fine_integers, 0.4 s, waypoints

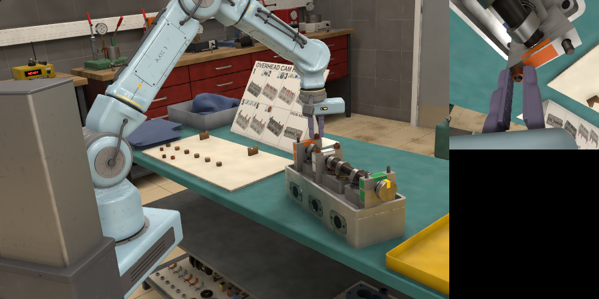R 479 -365 166, 1 0 -100, -31 95 0, 12. Base. Camera -688 -627 535, 87 39 -32, 38 -92 -9
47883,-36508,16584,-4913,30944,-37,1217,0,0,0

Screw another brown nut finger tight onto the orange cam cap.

48311,-36520,16480,2084,31272,-67,30,-2,2,-1
